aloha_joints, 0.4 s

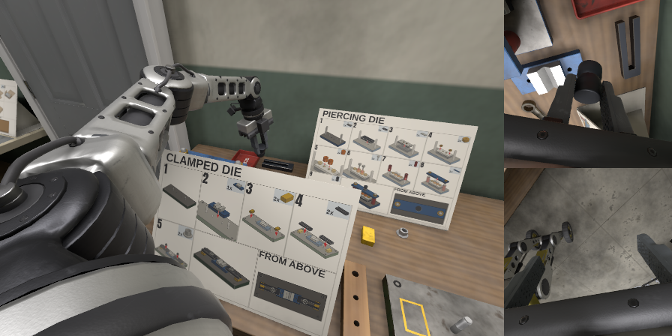R joints 101 -7 62 102 72 115 78, 305 -461 370, 0 0 -100, 0 -100 0, 110. L joints 98 60 -119 45 117 -68 74, 521 561 140, 20 -8 -98, 98 9 20, 29. Torso joints 480. Base. Head 52 36. Camera 95 69 520, 50 64 -58, 79 -62 0
[1.715, 1.042, -2.077, 0.781, 2.044, -1.190, 1.292, 0.26, 1.764, -0.118, 1.088, 1.782, 1.249, 2.010, 1.358, 1.00, 0.480, 0.000, 0.000, 0.000, 0.904, 0.621]

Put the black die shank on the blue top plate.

[1.764, 1.174, -2.064, 0.857, 2.024, -1.164, 1.535, 0.00, 1.764, -0.117, 1.088, 1.782, 1.250, 2.010, 1.357, 1.00, 0.481, 0.000, 0.000, 0.000, 0.903, 0.621]
